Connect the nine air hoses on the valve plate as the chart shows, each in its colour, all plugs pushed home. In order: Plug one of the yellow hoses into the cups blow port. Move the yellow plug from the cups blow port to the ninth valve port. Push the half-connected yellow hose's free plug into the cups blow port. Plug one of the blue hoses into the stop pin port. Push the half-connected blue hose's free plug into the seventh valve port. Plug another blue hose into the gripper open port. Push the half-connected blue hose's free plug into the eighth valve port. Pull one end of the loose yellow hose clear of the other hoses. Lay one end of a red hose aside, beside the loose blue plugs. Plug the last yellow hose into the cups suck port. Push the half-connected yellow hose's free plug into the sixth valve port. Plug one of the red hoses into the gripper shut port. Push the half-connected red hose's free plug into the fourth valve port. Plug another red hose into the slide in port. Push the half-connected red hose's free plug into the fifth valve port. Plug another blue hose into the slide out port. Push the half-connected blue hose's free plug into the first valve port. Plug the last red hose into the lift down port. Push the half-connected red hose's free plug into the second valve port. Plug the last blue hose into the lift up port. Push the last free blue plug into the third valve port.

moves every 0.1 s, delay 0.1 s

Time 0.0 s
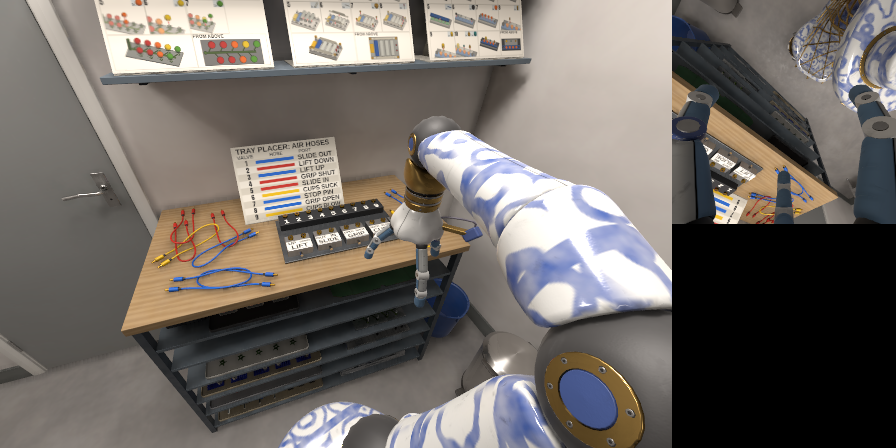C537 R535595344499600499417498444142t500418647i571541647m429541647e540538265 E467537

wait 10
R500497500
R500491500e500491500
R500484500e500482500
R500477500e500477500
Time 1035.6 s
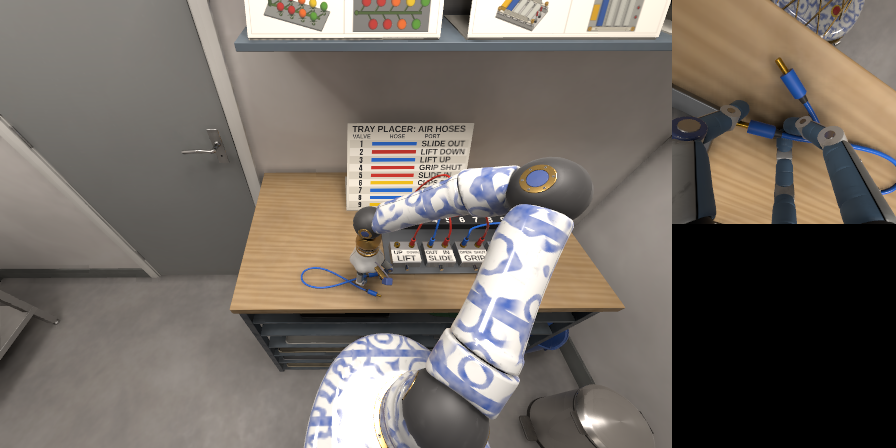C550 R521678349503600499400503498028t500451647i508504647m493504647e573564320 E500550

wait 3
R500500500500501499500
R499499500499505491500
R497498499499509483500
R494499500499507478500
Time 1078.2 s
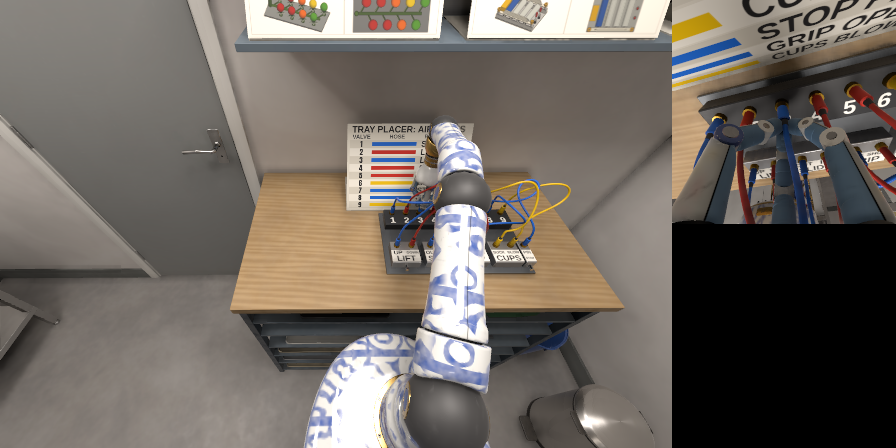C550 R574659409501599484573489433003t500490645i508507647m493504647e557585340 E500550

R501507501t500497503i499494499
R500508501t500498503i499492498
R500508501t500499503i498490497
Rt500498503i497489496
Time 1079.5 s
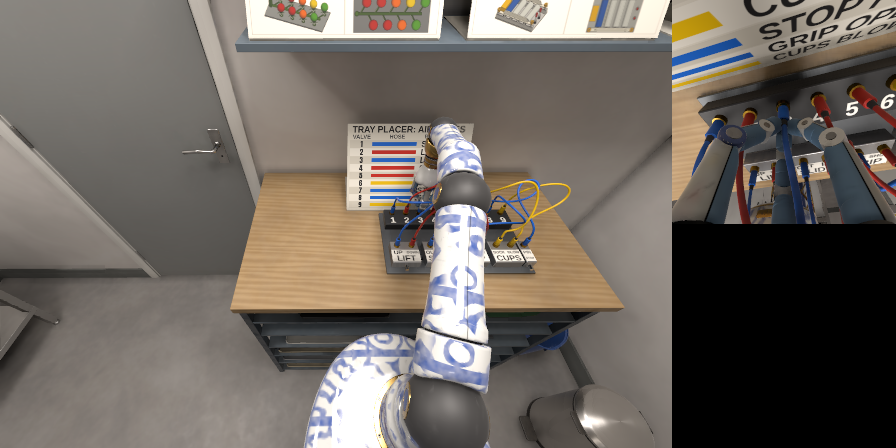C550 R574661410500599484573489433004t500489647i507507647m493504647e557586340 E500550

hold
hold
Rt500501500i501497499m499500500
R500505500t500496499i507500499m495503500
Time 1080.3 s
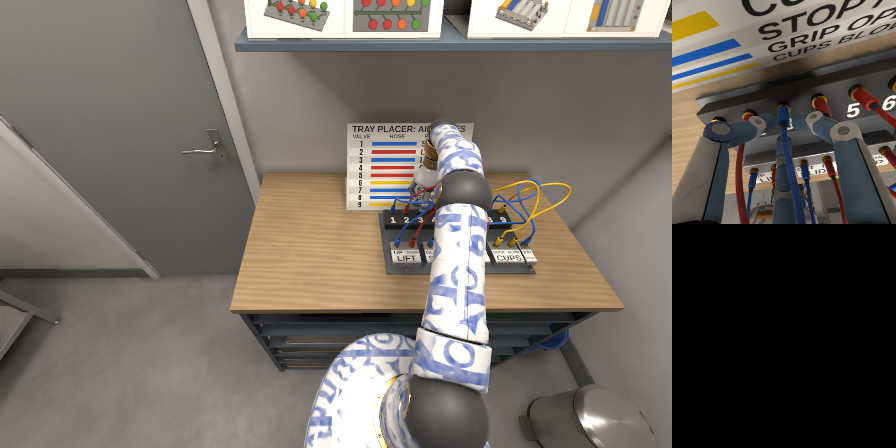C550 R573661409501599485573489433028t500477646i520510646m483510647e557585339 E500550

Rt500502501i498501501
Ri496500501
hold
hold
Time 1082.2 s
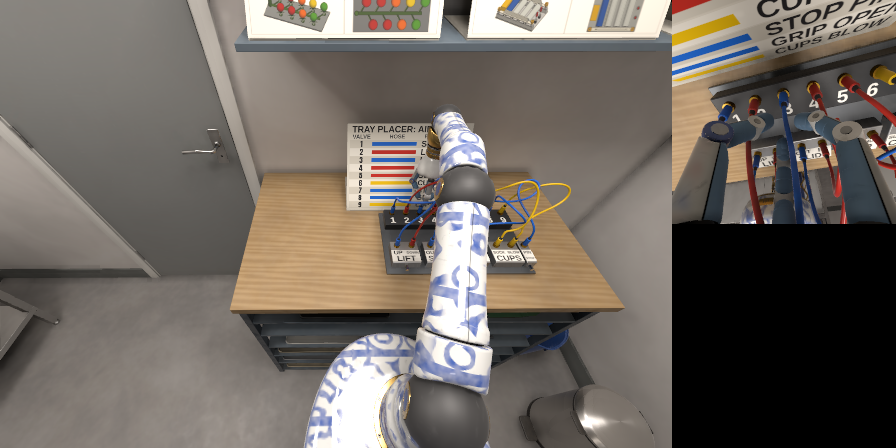C550 R573651409501599485573489433026t500479647i518511646m482510647e556581338 E500550

R498473505
R498474507
R498477507e496543515
R498486503500500500500e497539512
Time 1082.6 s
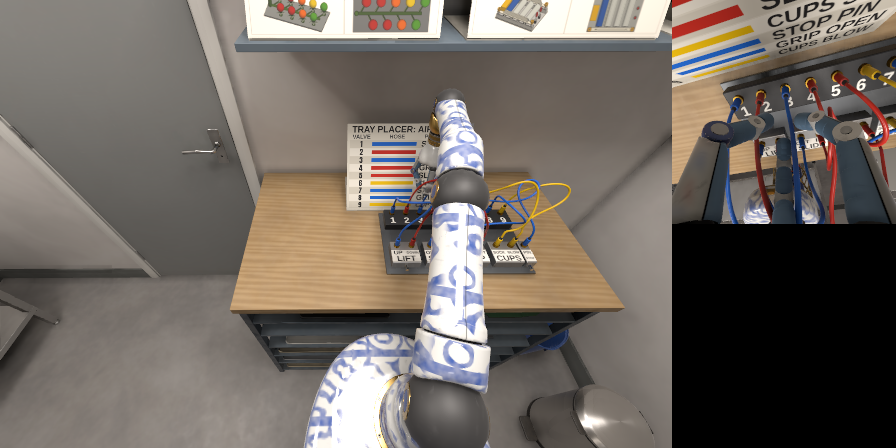C550 R572640412501599485573489433026t500479647i518511646m482510647e555590341 E500550

Re498520505
hold
hold
hold
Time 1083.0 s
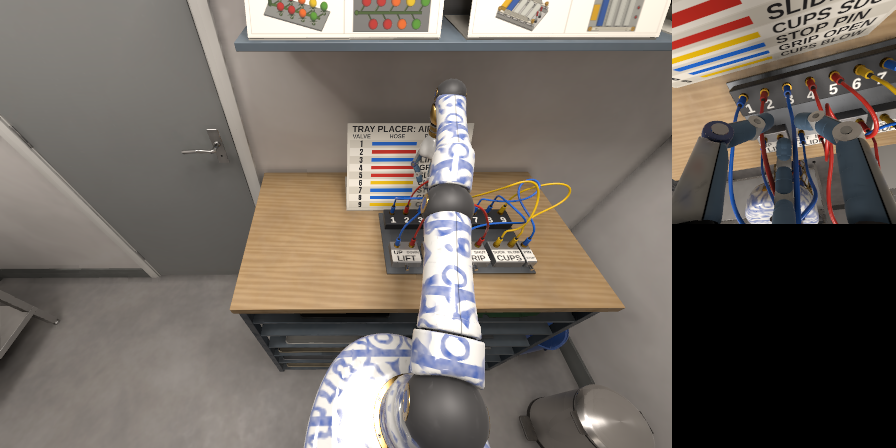C550 R572637412501599485573490433026t500479647i518511646m482510647e554595343 E500550

R500494504504500500500e501461489
R499489503508500500500
R498485499511500500500
R497483501513500500500
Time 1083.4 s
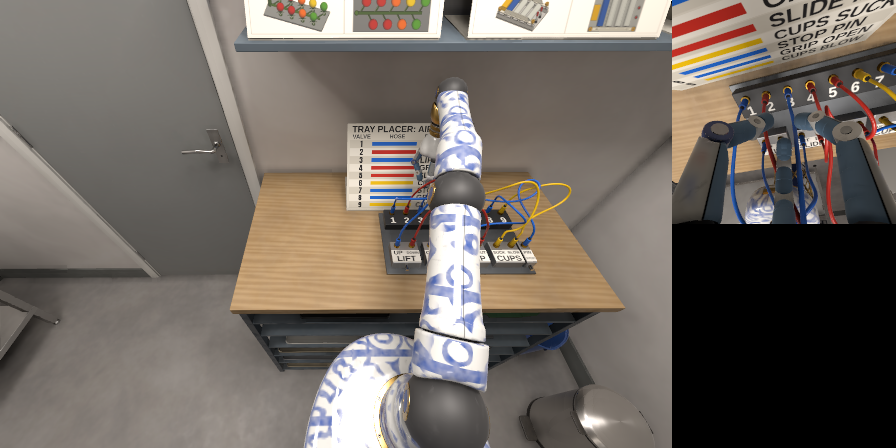C550 R571635413501600492573494432026t500479647i518511646m482511647e554576336 E500550

R497478502516500500500
R495471500519500500500
R493466495519500500500
R490465490518500500500
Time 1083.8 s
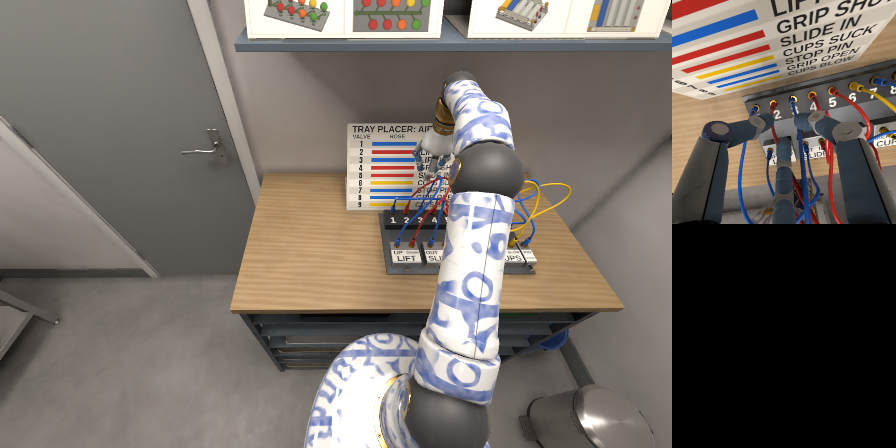C550 R570625414501599516573510433026t500479647i518511646m482511647e553555321 E500550

R487468486515500501500
R483470482512500500500
R480472482509500500500
R480476484506500500500
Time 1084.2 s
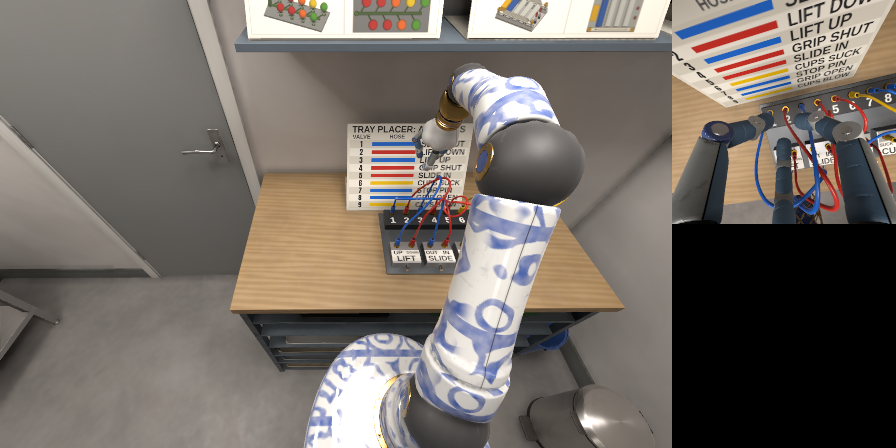C550 R564611408501593536573524436026t500479647i518511646m482511647e548540304 E500550

R484483487504500501500
R489491492502500501500
R495496497501500500500
hold
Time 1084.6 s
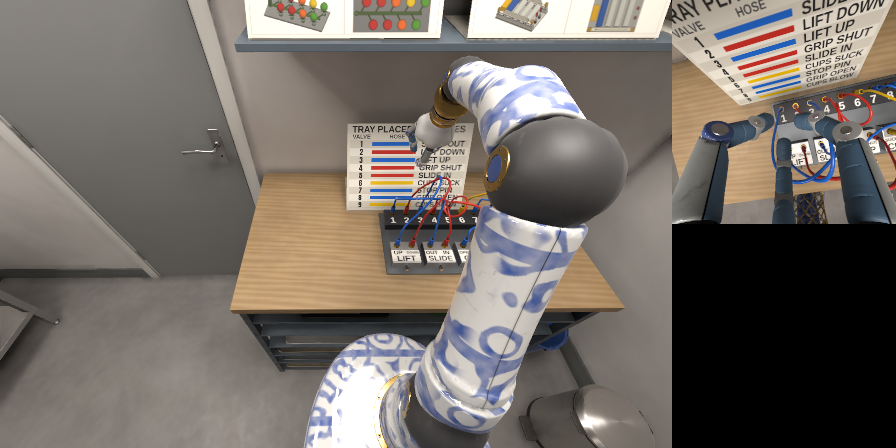C550 R558605404501591542573528438026t500479647i518511646m482511647e546537297 E500550

hold
hold
R484499489499500500500t500494500i505503500m495503500
R468498478498500500500t500489500i510506500m490506500
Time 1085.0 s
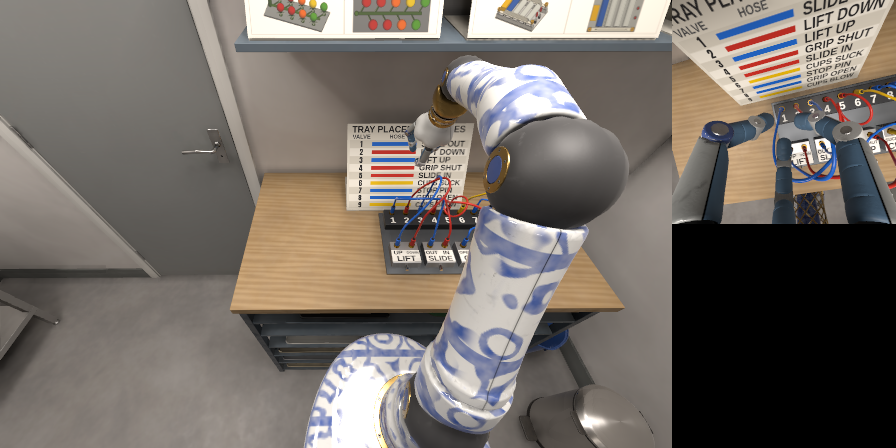C550 R555605402501591541573528437028t500478647i519511646m481511647e544536295 E500550

R460496473498500500500t500484500i514508500m486508500
R462497476498500500500t500483500i515509500m485509500
R462498477497500500500
R461498477497500500500
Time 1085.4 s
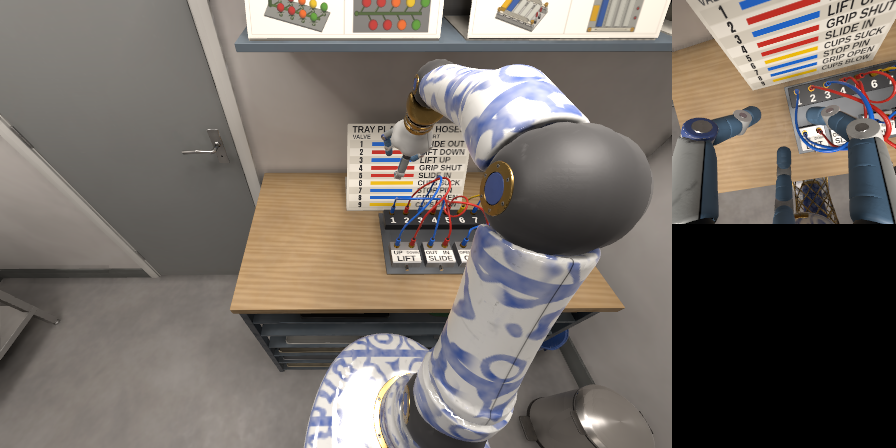C550 R539604392501592539573526437064t500459647i534520646m466520647e539532286 E500550

R458499477497500501500
R458501479497500501500
R459503481496500500500
R460504481496499500500
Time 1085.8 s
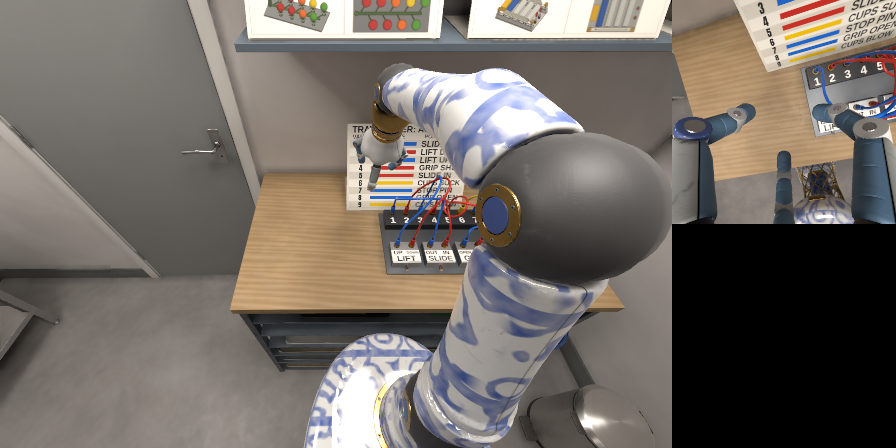C550 R521604382501594535573523435069t500457647i537522646m463521647e536531281 E500550

R460504481496499500500
R460503482496500500500
R460505483495500500500
R460506484495500501500
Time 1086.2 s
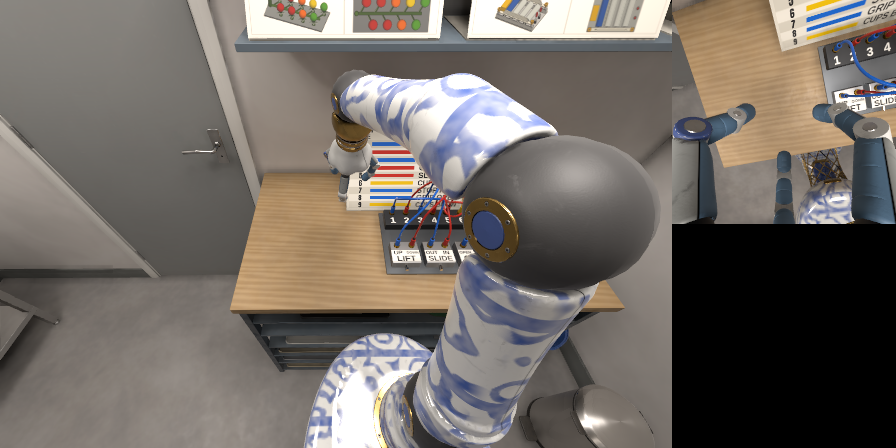C550 R504606375501595530573519435070t500457647i537522646m463521647e533531281 E500550

R461506483496500501500
R462505482496500500500
R468504484497500500500
R476503489498500500500
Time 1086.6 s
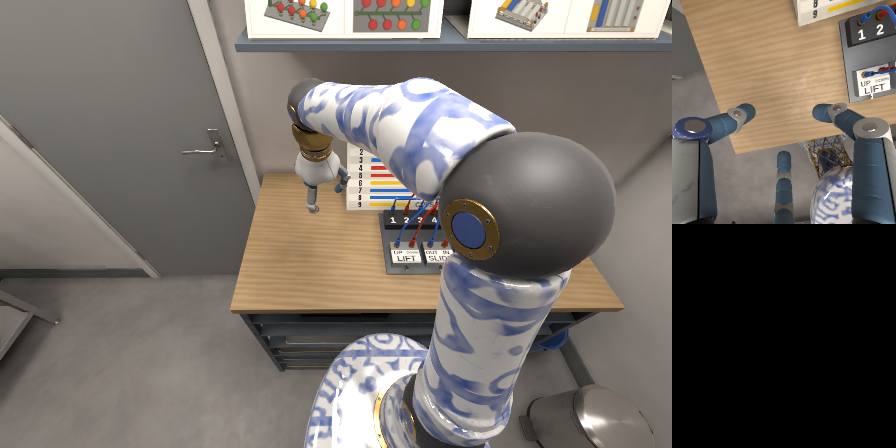C550 R489608367501597525573516433070t500457647i537522646m463521647e529532283 E500550

R488501494
R495500498499499501500
hold
hold
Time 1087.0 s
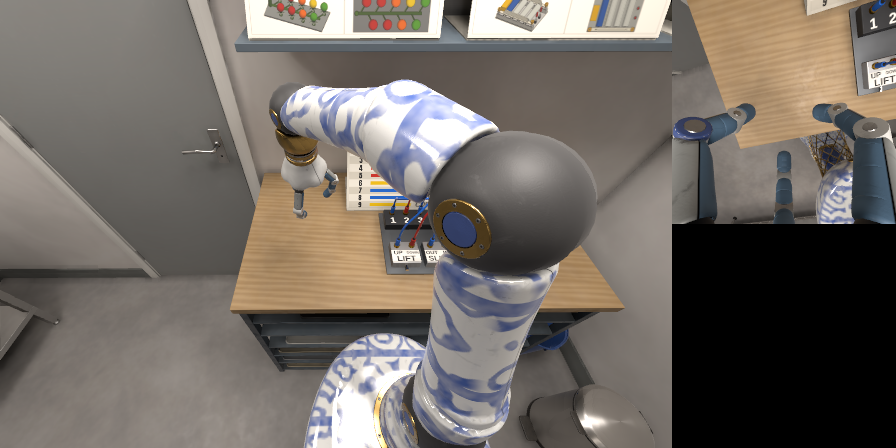C550 R485609366501597523573515434070t500457647i537522646m463521647e528532284 E500550

hold
hold
hold
hold
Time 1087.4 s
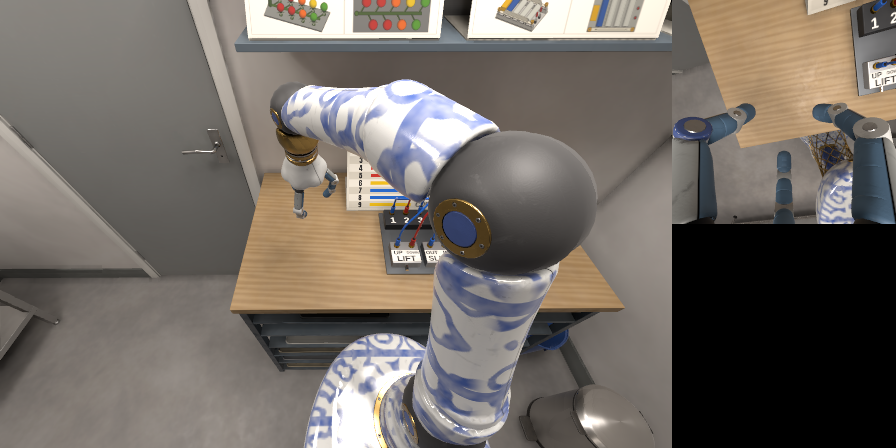C550 R485609366500597523573516434070t500457647i537522646m463521647e528532284 E500550

hold
hold
hold
hold
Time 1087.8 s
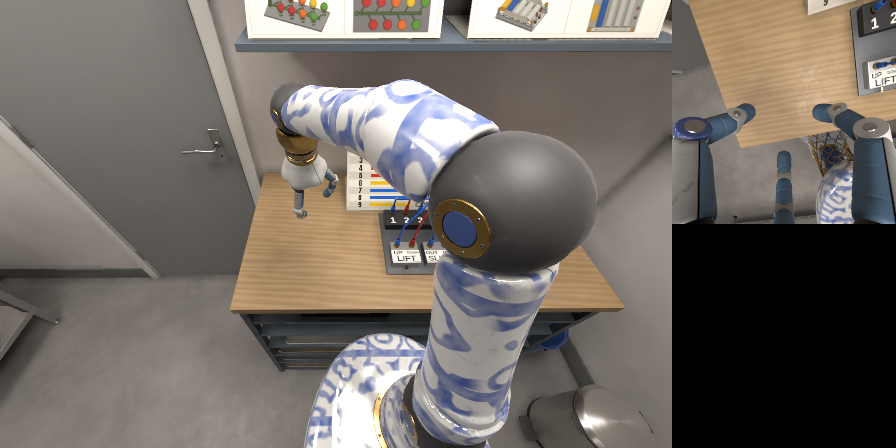C550 R485609366500597523573516434070t500457647i537522646m463521647e528532284 E500550

done
